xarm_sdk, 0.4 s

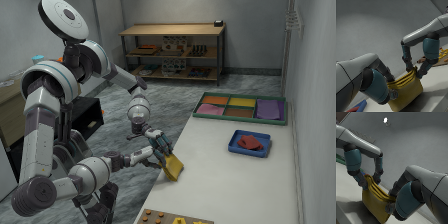R 491 -96 100, 65 27 -71, 65 27 71, 5, tips 23 36 153, 31 62 155, 6 61 155. L 498 -4 100, 60 -37 -71, -60 38 -71, 6, tips 22 -42 154, 30 -69 155, 6 -68 156. Base. Camera 842 -1306 1024, -21 87 -45, 98 20 -7
right.set_servo_cartesian([491.4, -96.3, 100.0, 135.0, -0.1, 112.2])
right.set_gripper_position(37)
right.move_thumb(22.7, 35.9, 152.9)
right.move_index(30.7, 62.0, 154.8)
right.move_middle(5.9, 60.8, 154.9)
left.set_servo_cartesian([497.8, -3.8, 99.9, -135.1, 0.0, -122.0])
left.set_gripper_position(44)
left.move_thumb(21.9, -41.7, 154.0)
left.move_index(30.4, -68.9, 155.1)
left.move_middle(5.9, -67.6, 155.6)
base.move(0.0, 0.0, 0.0)

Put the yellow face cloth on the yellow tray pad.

right.set_servo_cartesian([509.5, -98.9, 139.7, 134.9, 0.0, 112.3])
right.set_gripper_position(0)
right.move_thumb(24.8, 67.6, 141.9)
right.move_index(27.9, 39.9, 144.4)
right.move_middle(7.0, 50.5, 149.4)
left.set_servo_cartesian([517.2, -4.9, 138.3, -135.1, 0.1, -122.1])
left.set_gripper_position(0)
left.move_thumb(24.9, -76.1, 140.3)
left.move_index(28.9, -47.3, 145.8)
left.move_middle(6.7, -54.4, 149.0)
base.move(0.1, -0.1, 0.0)
